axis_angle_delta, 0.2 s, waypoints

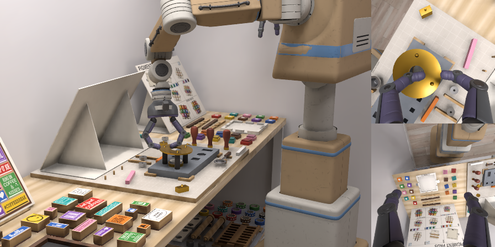R 287 -194 401, 0 0 -100, 0 100 0, 126, tips 0 -74 146, 0 74 147. L 311 444 88, -23 21 -95, 69 72 -1, 27, tips 0 22 131, 0 -22 131. Base. Camera -598 1701 540, 54 -81 -23, -83 -56 1

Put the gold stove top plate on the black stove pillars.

right position: 0.0 0.0 0.0
left position: 0.0 0.0 -0.3; rotation: -0.50 0.30 0.81 0.1; gripper: 1.2; thumb: 0.0 -1.6 -1.0; index: 0.0 2.4 -1.5
base: 0.0 0.0 0.0
